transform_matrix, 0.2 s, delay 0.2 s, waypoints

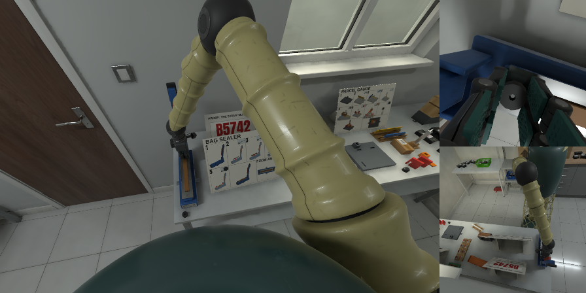R 739 108 107, 14 0 -99, -99 -7 -14, 24. Base. Head -8 49. Camera 128 -11 848, 65 -9 -76, -13 -99 0
matrix: 0.069 -0.988 0.135 0.739 -0.998 -0.069 0.005 0.108 0.005 -0.135 -0.991 0.107; gripper: 0.024
base: 0.000 0.000 0.000
head: -0.132 0.856

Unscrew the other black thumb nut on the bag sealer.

matrix: 0.071 -0.988 0.136 0.738 -0.997 -0.071 0.002 0.109 0.007 -0.136 -0.991 0.107; gripper: 0.018
base: 0.001 0.000 0.001
head: -0.134 0.854
